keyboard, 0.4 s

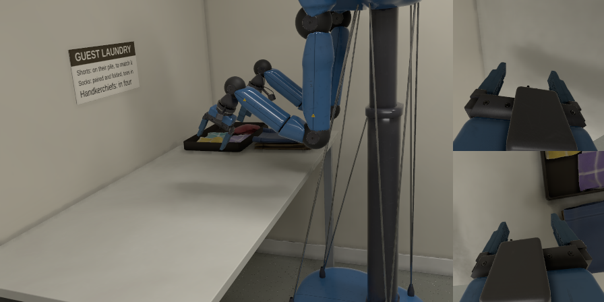R 47 411 2044, -39 90 17, 37 -1 93, 90. L -87 421 1706, -44 86 25, 80 51 -32, 90. Base. Camera 601, -2 27 96, 100 8 0

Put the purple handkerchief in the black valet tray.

R> d1 r1 s1
